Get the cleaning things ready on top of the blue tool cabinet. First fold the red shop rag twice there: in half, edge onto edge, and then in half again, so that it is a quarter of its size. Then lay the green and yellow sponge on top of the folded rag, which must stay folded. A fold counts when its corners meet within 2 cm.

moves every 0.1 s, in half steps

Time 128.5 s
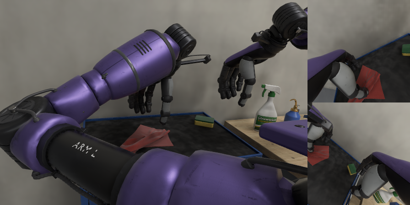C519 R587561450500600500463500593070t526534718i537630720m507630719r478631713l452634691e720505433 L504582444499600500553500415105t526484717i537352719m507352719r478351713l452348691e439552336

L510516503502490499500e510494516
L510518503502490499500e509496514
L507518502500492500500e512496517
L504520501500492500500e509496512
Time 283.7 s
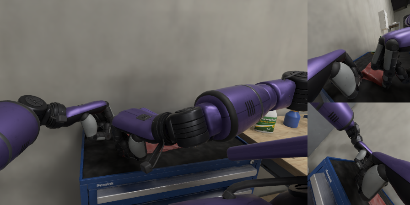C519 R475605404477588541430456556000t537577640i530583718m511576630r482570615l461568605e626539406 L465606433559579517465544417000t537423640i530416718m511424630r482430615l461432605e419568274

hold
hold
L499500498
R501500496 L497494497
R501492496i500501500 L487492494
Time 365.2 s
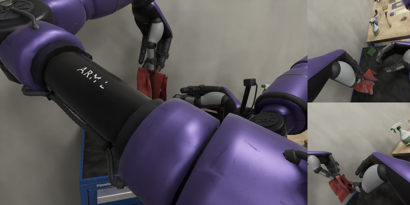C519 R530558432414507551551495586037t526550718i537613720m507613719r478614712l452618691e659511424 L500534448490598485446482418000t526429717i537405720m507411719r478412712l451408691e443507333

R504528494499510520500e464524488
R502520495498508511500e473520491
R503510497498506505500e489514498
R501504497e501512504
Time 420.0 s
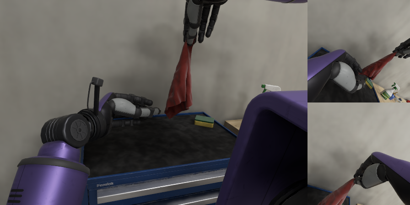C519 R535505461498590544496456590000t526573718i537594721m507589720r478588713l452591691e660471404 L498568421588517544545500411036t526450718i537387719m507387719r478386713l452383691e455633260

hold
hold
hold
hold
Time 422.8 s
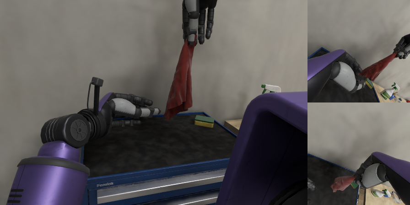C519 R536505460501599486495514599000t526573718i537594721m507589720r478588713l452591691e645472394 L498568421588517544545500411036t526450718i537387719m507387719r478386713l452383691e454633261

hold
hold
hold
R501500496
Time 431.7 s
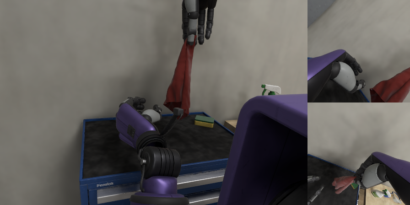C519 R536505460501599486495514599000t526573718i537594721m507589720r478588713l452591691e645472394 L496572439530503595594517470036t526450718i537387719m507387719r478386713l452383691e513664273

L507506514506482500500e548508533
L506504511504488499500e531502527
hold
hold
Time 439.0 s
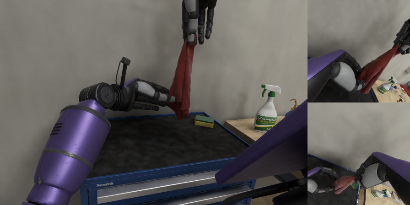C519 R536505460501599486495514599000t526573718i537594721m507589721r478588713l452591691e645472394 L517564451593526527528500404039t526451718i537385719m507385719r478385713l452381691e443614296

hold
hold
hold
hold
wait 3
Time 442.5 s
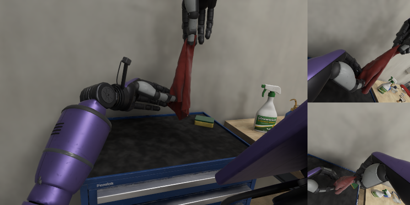C519 R536505460501599486495514599000t526573718i537594721m507589721r478588713l452591691e645472394 L518564451593526527528500404029t527446718i537390720m507390719r478390713l451386691e443614296

Li500505500m500505500r500505500l500505500
Lt500496500i500506500m500505500r500505500l501505500
Lt500496500i500506500m500505500r500505500l501505500
Lt500496500i500506500m500505500r500505500l500505500
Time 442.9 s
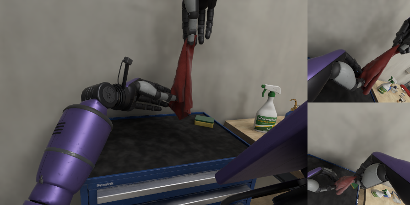C519 R536505460501599486495514599000t526573718i537594721m507589721r478588713l452591691e645472394 L519564451593526527528500404020t527442718i537396720m507396720r478395713l452391691e444614297

Lt500496500i500506500m500506500r500505500l500504500
Lt499496500i500506500m500506500r500505500l500504500
Lt499496500i500506500m500506500r500505500l500505500
Lt500496500i500506500m500506500r500505500
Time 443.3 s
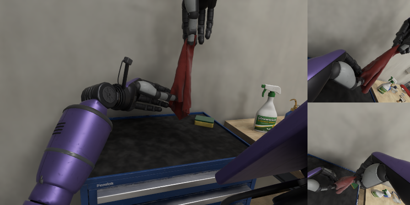C519 R536505460501599486495514599000t526573718i537594721m507589721r478588713l452591691e645472394 L519564451593526527528500404008t526437718i537403720m507403720r478402713l452397691e444614297

Lt500495500i500507500m500506500r500505500l500505500
Lt500495500i500507499m500506499r500505500l500505500
Lt500495500m500505499r500505500l500505500
Lt500494500r500505500l500505500
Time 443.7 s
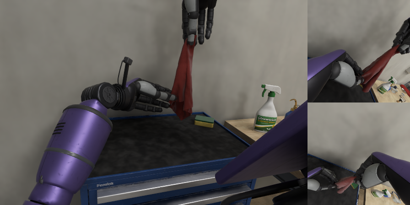C519 R536505460501599486495514599000t526573718i537594721m507589721r478588713l452591691e645472394 L519564451593526527528500404000t526434718i537409720m507410719r478408713l452404691e444614297

Lt501493498i500506498m500501500l500504500
Lt502484495i499511497m500503499
Lt502475491i498516494m500506497
Lt503472490i498517494m500507497
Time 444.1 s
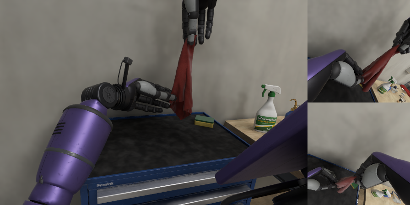C519 R536505460501599486495514599000t526573718i537594721m507589721r478588713l452591691e645472394 L519564451593526527528500404000t526432718i537409721m507413719r478412713l452408691e444614297

hold
hold
L491494493
L476488487500498500500
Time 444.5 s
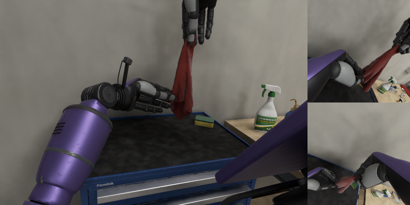C519 R536505460501599486495514599000t526573718i537594721m507589721r478588713l452591691e645472394 L518564451593526527528500404000t526432718i538410721m507413719r478412713l452408691e443614296

L458476479500496500500
L447466472501496502500
L443458472501494502500
L446454475
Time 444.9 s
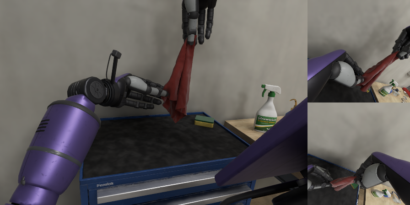C519 R536505460501599486495514599000t526573718i537594721m507589721r478588713l452591691e645472394 L508558447592526531532500405000t526432718i538410721m507413719r478412713l452408691e439610290

L458458477500498500500
L470464481500498500500
L480470486
L488476490
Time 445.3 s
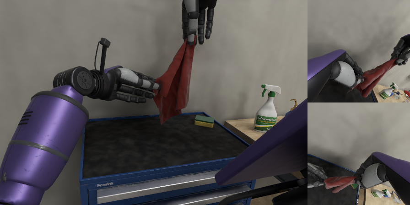C519 R536505460501599486495514599000t526573718i537594721m507589721r478588713l452591691e645472394 L500550444591526533534500406000t526432718i538410721m507413719r478412713l452408691e435606288

L494488494
hold
hold
hold
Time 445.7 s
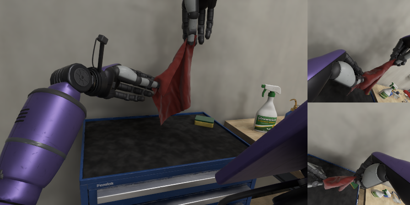C519 R536505460501599486495514599000t526573718i537594721m507589721r478588713l452591691e645472394 L499549443591526532534500406000t526432718i538410721m507413719r478412713l452408691e435605288

hold
hold
hold
hold
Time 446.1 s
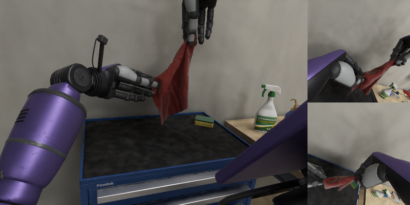C519 R536505460501599486495514599000t526573718i537594721m507589721r478588713l452591691e645472394 L499549443591526532534500406000t526432718i538410721m507413719r478412713l452408691e435605288

hold
hold
hold
hold
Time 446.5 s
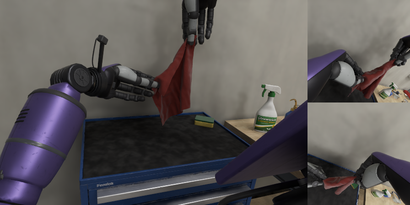C519 R536505460501599486495514599000t526573718i537594721m507589721r478588713l452591691e645472394 L499549443591526532534500406000t526432718i538410721m507413719r478412713l452408691e435605288

hold
hold
hold
hold
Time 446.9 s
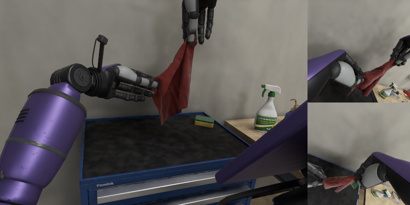C519 R536505460501599486495514599000t526573718i537594721m507589721r478588713l452591691e645472394 L499549443591526532534500406000t526432718i538410721m507413719r478412713l452408691e435605288

hold
hold
hold
hold
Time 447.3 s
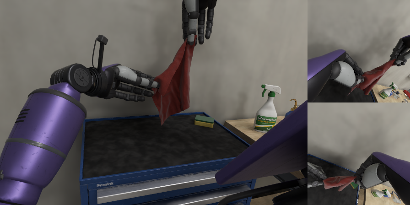C519 R536505460501599486495514599000t526573718i537594721m507589721r478588713l452591691e645472394 L499549443591526532534500406000t526432718i538410721m507413719r478412713l452408691e435605288

hold
hold
hold
hold
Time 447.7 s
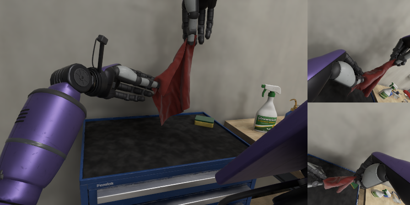C519 R536505460501599486495514599000t526573718i537594721m507589721r478588713l452591691e645472394 L499549443591526532534500406000t526432718i538410721m507413719r478412713l452408691e435605288

hold
hold
hold
hold
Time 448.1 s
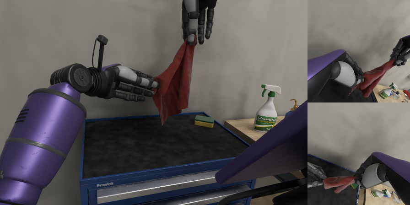C519 R536505460501599486495514599000t526573718i537594721m507589721r478588713l452591691e645472394 L499549443591526532534500406000t526432718i538410721m507413719r478412713l452408691e435605288

hold
hold
hold
hold
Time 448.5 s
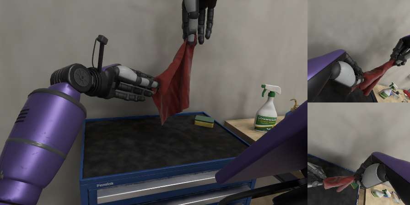C519 R536505460501599486495514599000t526573718i537594721m507589721r478588713l452591691e645472394 L499549443591526532534500406000t526432718i538410721m507413719r478412713l452408691e435605288

hold
hold
hold
hold
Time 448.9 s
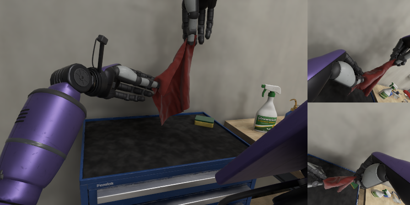C519 R536505460501599486495514599000t526573718i537594721m507589721r478588713l452591691e645472394 L499549443591526532534500406000t526432718i538410721m507413719r478412713l452408691e435605288

R490508491503496503500 L482490492498498505500
R477516483508494504500 L460482485496498512500
R464526477511490502500 L440472475494498517500
R454530472513488502500 L428470471493500522500
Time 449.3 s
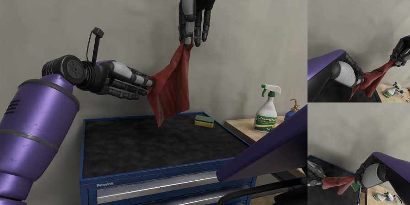C519 R531508458500600491491509599000t526573718i537594721m507589721r478588713l452591691e646472396 L492547441589533533535500406000t526432718i538410721m507413719r478412713l452408691e431599286

R452532475514486503500e481522505 L424466472491500522500
R452532475513486506500 L426468474491498522500
R454532474513486506500 L428468473492498524500
R454532472513486506500 L428470471492498524500
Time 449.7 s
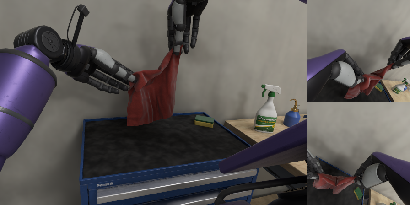C519 R520516454499600502480498598000t526573718i537594721m507589721r478588713l452591691e646473396 L475542435582549531535499406000t526432718i538410721m507413719r478412713l452408691e425585285

R452530473513488506500 L426470472492498524500
R452532475512488504500 L426470472494498524500
R454532474512486504500 L428470473493498522500
R454532474513486506500 L430470472491498522500
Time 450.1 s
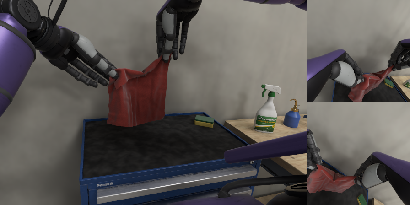C519 R509523450496599512471487595000t526573718i537594721m507589721r478588713l452591691e644475396 L458537430572563528536500407000t526432718i538410721m507413719r478412713l452408691e421573285

R461526476510488505500 L442474476492498520500
R472520481508492504500 L455480482495498517500
R480512486506494504500 L467488486498498511500
R486510490504494505500 L477490489499500509500
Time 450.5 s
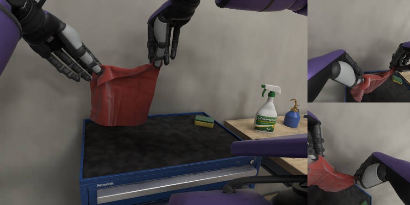C519 R502528446494598519465480592000t526573718i537594721m507589721r478588713l452591691e642477396 L447534426564573525537499407000t526432718i538410721m507413719r478412713l452408691e420565286

hold
R501500497501500502500 L499496498
hold
hold
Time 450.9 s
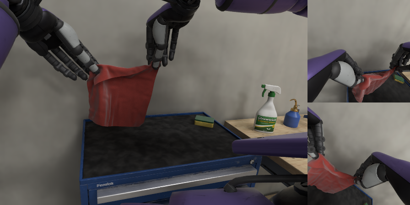C519 R501529446492598520464479591000t526573718i537594721m507589721r478588713l452591691e642477396 L445533426562574525537500407000t526432718i538410721m507413719r478412713l452408691e420564287

hold
hold
hold
R503496497 L501500497
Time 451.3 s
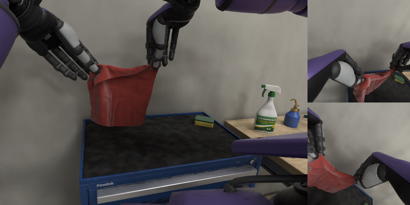C519 R501529446492598520464479591000t526573718i537594721m507589721r478588713l452591691e642477396 L445533426562574525537500407000t526432718i538410721m507413719r478412713l452408691e420564287

hold
hold
hold
hold
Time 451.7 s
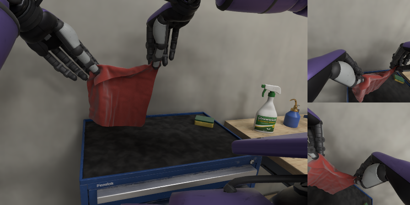C519 R501529446492598520464479591000t526573718i537594721m507589721r478588713l452591691e643477396 L446533426562574525537500407000t526432718i538410721m507413719r478412713l452408691e420564287

hold
hold
hold
hold
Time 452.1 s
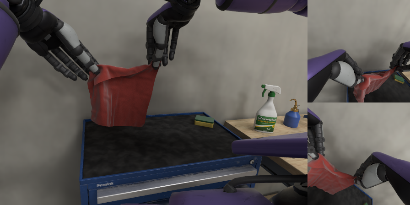C519 R501529446492598520464479591000t526573718i537594721m507589721r478588713l452591691e643477396 L446533426562574525537500407000t526432718i538410721m507413719r478412713l452408691e420564287

hold
hold
hold
hold
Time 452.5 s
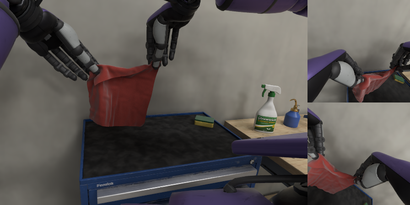C519 R501529446492598520464479591000t526573718i537594721m507589721r478588713l452591691e643477396 L446533426562574525537500407000t526432718i538410721m507413719r478412713l452408691e420564287

hold
hold
hold
hold
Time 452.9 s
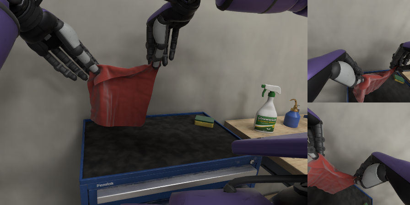C519 R501529446492598520464479591000t526573718i537594721m507589721r478588713l452591691e643477396 L446533426562574525537500407000t526432718i538410721m507413719r478412713l452408691e420564287

hold
hold
hold
hold
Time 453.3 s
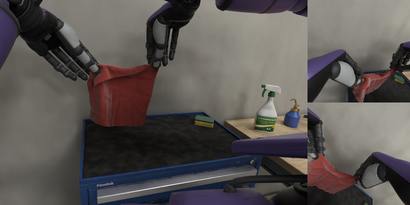C519 R501529446492598520464479591000t526573718i537594721m507589721r478588713l452591691e643477396 L446533426562574525537500407000t526432718i538410721m507413719r478412713l452408691e420564287

hold
hold
hold
hold
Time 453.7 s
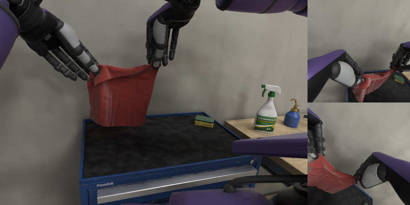C519 R501529446492598520464479591000t526573718i537594721m507589721r478588713l452591691e643477396 L446533426562574525537500407000t526432718i538410721m507413719r478412713l452408691e420564287

hold
hold
hold
hold
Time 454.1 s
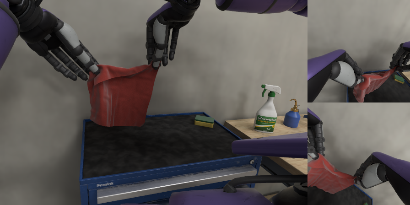C519 R501529446492598520464479591000t526573718i537594721m507589721r478588713l452591691e643477396 L446533426562574525537500407000t526432718i538410721m507413719r478412713l452408691e420564287

hold
hold
hold
hold
hold
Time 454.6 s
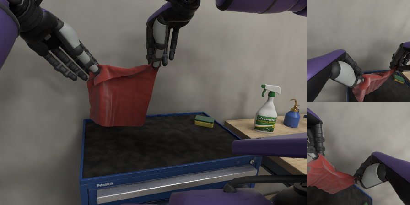C519 R501529446492598520464479591000t526573718i537594721m507589721r478588713l452591691e643477396 L446533426562574525537500407000t526432718i538410721m507413719r478412713l452408691e420564287

hold
hold
hold
hold
